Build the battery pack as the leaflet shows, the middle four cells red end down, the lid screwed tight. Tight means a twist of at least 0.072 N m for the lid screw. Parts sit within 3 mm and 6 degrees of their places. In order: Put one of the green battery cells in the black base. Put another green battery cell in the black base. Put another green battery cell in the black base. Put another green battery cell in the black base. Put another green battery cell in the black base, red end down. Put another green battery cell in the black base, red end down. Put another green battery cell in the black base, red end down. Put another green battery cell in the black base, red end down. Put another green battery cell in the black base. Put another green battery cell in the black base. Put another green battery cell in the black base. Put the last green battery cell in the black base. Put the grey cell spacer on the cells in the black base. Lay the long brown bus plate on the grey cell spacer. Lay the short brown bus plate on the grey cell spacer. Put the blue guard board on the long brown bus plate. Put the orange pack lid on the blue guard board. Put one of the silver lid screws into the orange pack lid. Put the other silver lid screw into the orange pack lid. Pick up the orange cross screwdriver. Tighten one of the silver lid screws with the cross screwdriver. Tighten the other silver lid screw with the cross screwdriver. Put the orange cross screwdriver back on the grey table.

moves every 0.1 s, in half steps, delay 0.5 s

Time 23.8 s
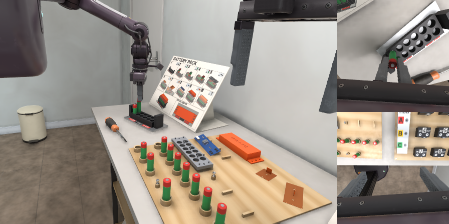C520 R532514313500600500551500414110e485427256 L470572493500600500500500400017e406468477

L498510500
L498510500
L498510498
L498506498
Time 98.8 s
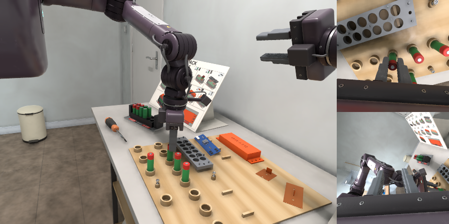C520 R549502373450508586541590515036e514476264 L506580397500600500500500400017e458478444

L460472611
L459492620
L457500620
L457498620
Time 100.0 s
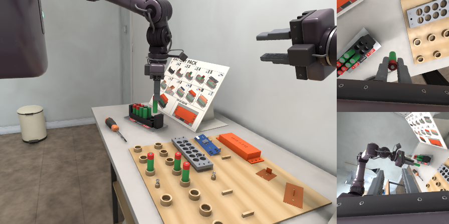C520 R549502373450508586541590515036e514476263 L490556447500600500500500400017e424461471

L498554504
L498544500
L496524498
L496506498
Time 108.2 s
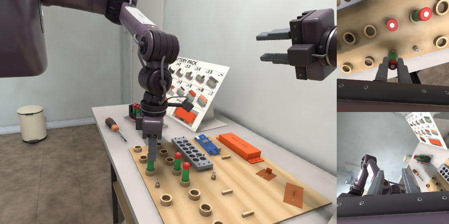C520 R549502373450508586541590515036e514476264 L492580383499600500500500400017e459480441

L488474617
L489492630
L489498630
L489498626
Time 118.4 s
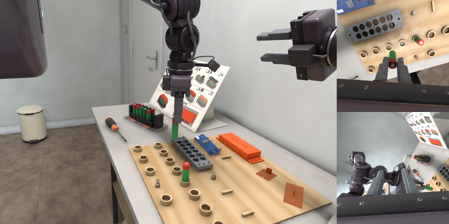C520 R549502373450508586541590515036e514476264 L507554397501600500500500400017e458459442

L462498617
L460500616e440494532
L462498617
L464500611
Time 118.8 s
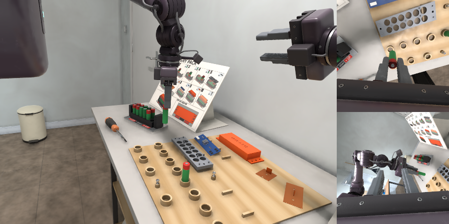C520 R549502374450508586541590515036e514476264 L500554423500600500500500400017e443457458

L469516589
L477530564
L486546537
L494554516
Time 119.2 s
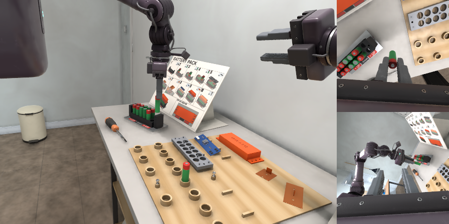C520 R549502373450508586541590515036e514476263 L492554449500600500500500400017e428456468

L498554502
L498544498
L496524500
hold
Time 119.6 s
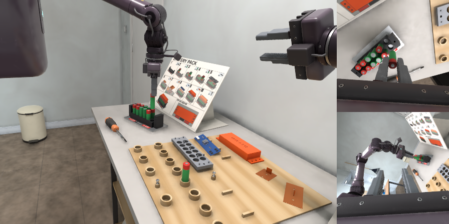C520 R549502373450509586541590515036e514476264 L487559467500600500500500400017e419458472

hold
hold
hold
hold
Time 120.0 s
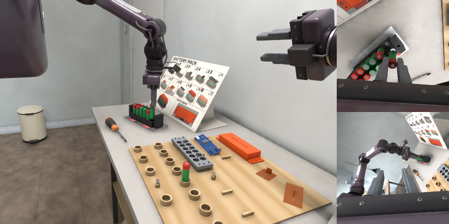C520 R549502373450508586541590515036e514476264 L487570468500600500500500400017e421463473

L498498498
L498498498
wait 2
L498502500
L500506498
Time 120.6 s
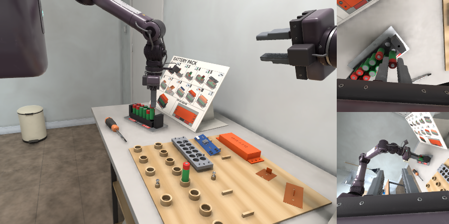C520 R549502373450508586541590515036e514476264 L487570468500600500500500400017e421464473

L500508498
L498508498
L496510500
L496510500
L498510500
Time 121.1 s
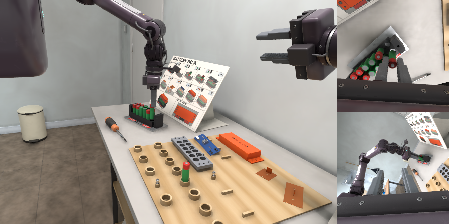C520 R549502373450508586541590515036e514476264 L487570467500600500500500400017e422464473

L498510500
L498510500
L498510500
L498510500
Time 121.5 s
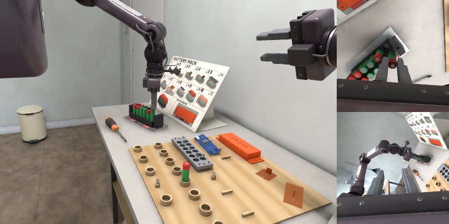C520 R549502373450508586541590515036e514476264 L487573467500600500500500400017e423465472

L498510500
L498508500
L498506500
hold
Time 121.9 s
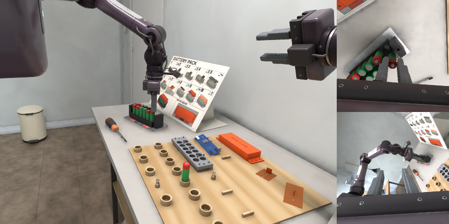C520 R549502373450508586541590515036e514476264 L487575467500600500500500400017e423466472

hold
L496502500500500500510
L496502500500500500506
hold
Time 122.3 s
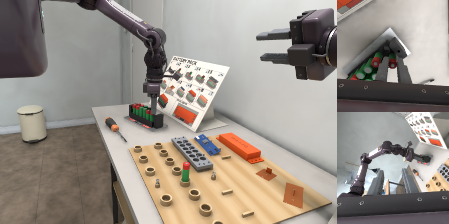C520 R549502373450508586541590515036e514476264 L487578467500600500500500400017e424468472

hold
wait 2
L498490500
L498468500
L504456482500500500513
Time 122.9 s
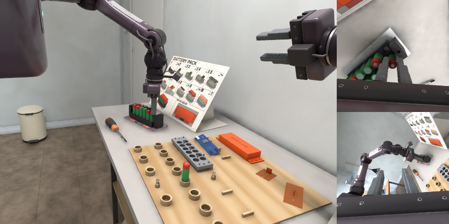C520 R549502373450508586541590515036e514476264 L487578467500600500500500400022e424468472

L516468441
L528484406
L534494387500500500500
L534500381
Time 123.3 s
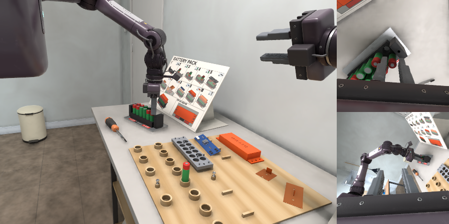C520 R549502373450508586541590515036e514476264 L487577467500600500500500400023e424468472

L532500381
L534498383e574508449
L534500385e572508445
L534500385e571514437
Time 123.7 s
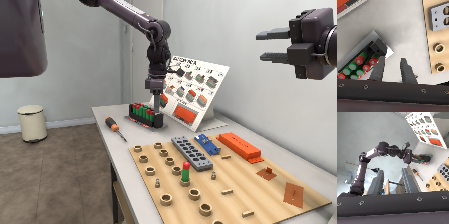C520 R549502373450508586541590515036e514476264 L492571453500600500500500400036e427465470

L534498383
L534498383
L534498383
L534500385
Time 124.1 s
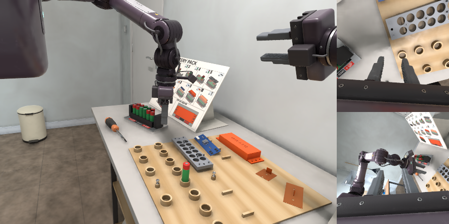C520 R549502373450508586541590515036e514476264 L500571426500600501500501400036e441467462

L532500389
L528498402
L520498428
L510498457
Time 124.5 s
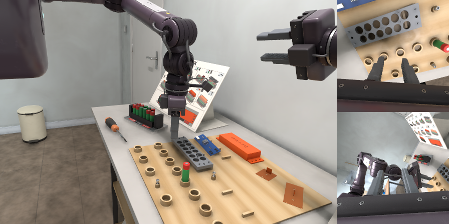C520 R549502373450508586541590515036e514477264 L507571400500600500500500400036e456470447

L504498484
L498498498
hold
hold
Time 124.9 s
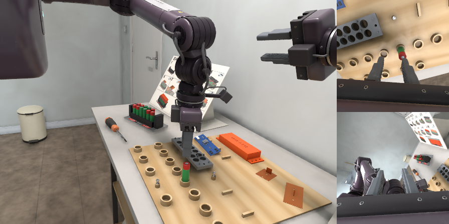C520 R549502373450508586541590515036e514476264 L514571376500600500500500400036e466474427

hold
L496512502
L496526502
L498532502
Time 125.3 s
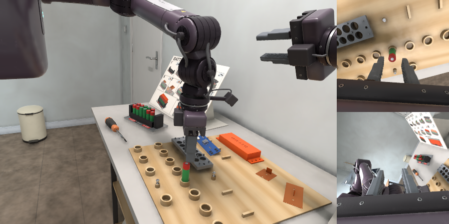C520 R549502373450508586541590515036e514476264 L516571373500600500500500400036e467475422

L498528502
L498516502
hold
hold
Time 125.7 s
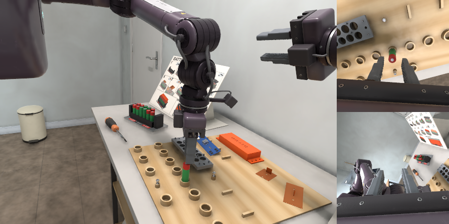C520 R549502373450508586541590515036e514476264 L515573373500600500500500400036e467475422

L496498502500500500464
L496498502
hold
hold
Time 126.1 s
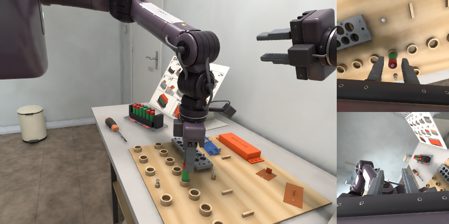C520 R549502373450508586541590515036e514477264 L516578373500600500500500400036e468479420

hold
hold
hold
hold
hold
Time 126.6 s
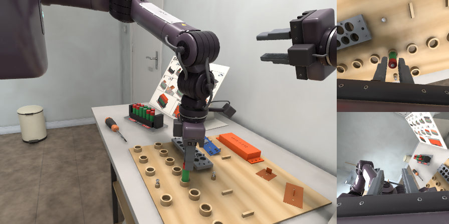C520 R549502373450508586541590515036e514476264 L516578373500600500500500400018e468479420

hold
L496498502
hold
L496498502
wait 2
L496474500
L496448500
Re505502507 L496418504e499450512
L493398511e494422516
L485412545e482422538
L476440580500500500500e468432561
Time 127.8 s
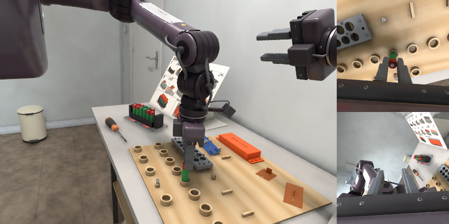C520 R549502373450508586541590515036e514477264 L515578373500600500500500400017e467479421

L469470607e458456576
L466490619e451478581
L463500621e448492579
L464500619e444490571
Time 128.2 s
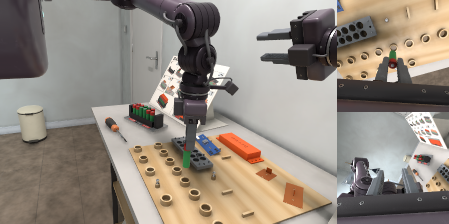C520 R549502373450508586541590515036e514476264 L515562374500600500500500400017e467467424

L466498617e443490562
L466498619e442500558
L466500619e440506554
L465500621e441502546
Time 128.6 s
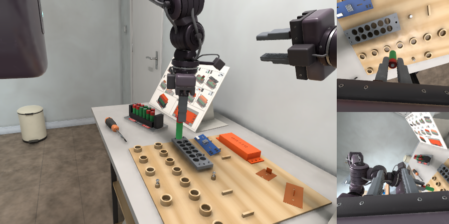C520 R549502373450508586541590515036e514476264 L510554395501600500500500400017e457456441

L465498621
L466498619
L466498619
L466502613
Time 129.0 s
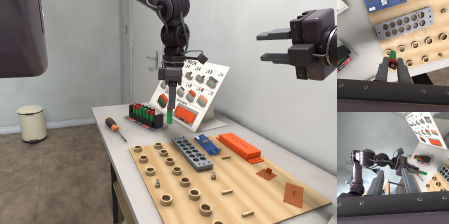C520 R549502373450508586541590515036e514476264 L503554422500600500500500400017e444455457

L472514594
L479530570
L488546539e501536506
L494554516
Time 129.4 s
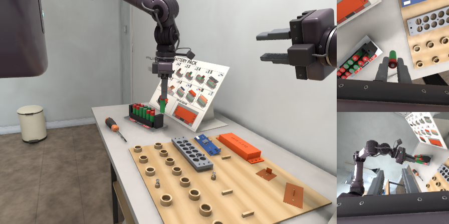C520 R549502373450508586541590515036e514476264 L497554449500600500500500400017e430455467

L496554504
L498544498
L498524498
hold
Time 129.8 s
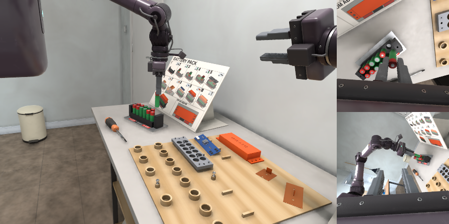C520 R549502373450508586541590515036e514476264 L491558470500600500500500400017e423457471

hold
hold
hold
hold
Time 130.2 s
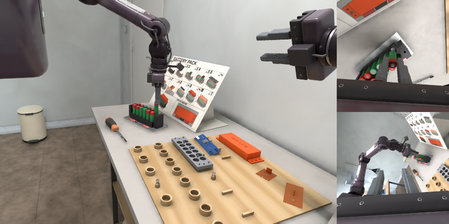C520 R549502373450508586541590515036e514477263 L491569472500600500500500400017e425464471

hold
L498500498
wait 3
L498500500
L498506500
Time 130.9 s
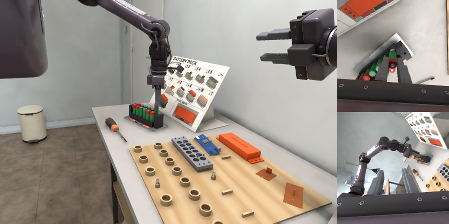C520 R549502373450508586541590515036e514477264 L491570472500600500500500400017e425465471

L498510500
L496510500
L498508500
L498510500
L498510500
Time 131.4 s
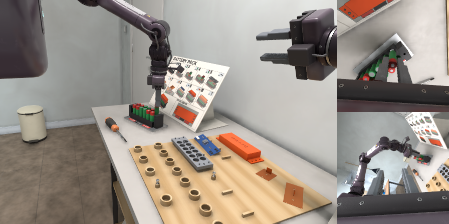C520 R549502373450508586541590515036e514477263 L491571472500600500500500400017e425465471

L496510500
L496510500
L498510500
L498508500
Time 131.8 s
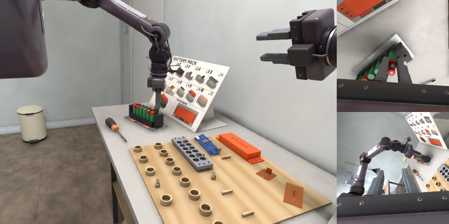C520 R549502373450508586541590515036e514477263 L491573472500600500500500400017e426466471

L498508500
L498510500
hold
L496502500
